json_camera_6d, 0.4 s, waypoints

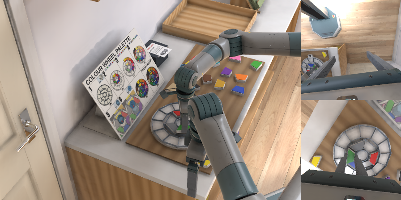R 137 108 1695, 3 73 68, -6 -68 73, 28. L 140 211 1188, 3 73 68, -38 64 -67, 128. Base. Camera 1302, -3 -73 -68
{"right": {"position": [0.137, 0.108, 1.695], "rotation": [-0.998, 0.062, -0.026, -0.062, -0.679, 0.732], "gripper": 0.028}, "left": {"position": [0.140, 0.211, 1.188], "rotation": [0.926, 0.239, -0.294, -0.377, 0.640, -0.669], "gripper": 0.128}, "base": [0.000, 0.000, 0.000]}

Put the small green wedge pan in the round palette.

{"right": {"position": [0.135, 0.119, 1.707], "rotation": [-0.998, 0.063, -0.026, -0.062, -0.679, 0.732], "gripper": 0.019}, "left": {"position": [0.140, 0.210, 1.188], "rotation": [0.926, 0.239, -0.294, -0.377, 0.640, -0.669], "gripper": 0.128}, "base": [0.000, 0.000, 0.000]}
